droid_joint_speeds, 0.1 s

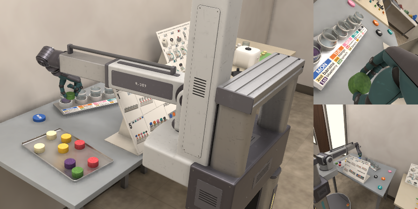R joints -8 88 210 -33 -104 112, 711 -17 139, 0 1 -100, -32 -95 -1, 34, tips 16 19 122, 24 70 123, 6 68 122, -8 28 65, -17 31 56. Torso joints 711. Base. Camera -549 1120 914, 51 -74 -44, -80 -59 6

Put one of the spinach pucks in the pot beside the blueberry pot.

[0.27, 0.00, 0.082, -0.06, 0.15, -0.22, 0.79, 0.000, 0.000, 0.000, 0.000, 0.000, 0.000, 0.000, 0.000, 0.000, 0.000, 0.000, 0.000, 0.000, 0.000, 0.000, 0.000, 0.000, 0.000, 0.00]
